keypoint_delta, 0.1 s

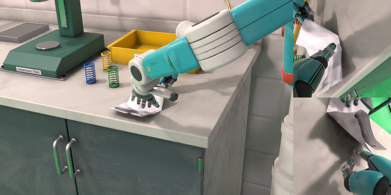R 53 466 973, 13 99 5, -92 14 -36, 0, tips 20 55 58, 17 92 67, 3 27 42, -7 24 39, -14 25 36. L -31 451 787, -27 95 -16, -13 -20 -97, 18, tips 36 -69 49, 18 -95 64, 3 -98 72, -11 -96 64, -26 -82 55. Camera 1324, -2 45 89, 100 4 0

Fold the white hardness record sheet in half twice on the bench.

R500500500t500500500i500500500m500500500r501500501l501499500 L497517496496499498501501506t500500499i500501501m500497496l500500501
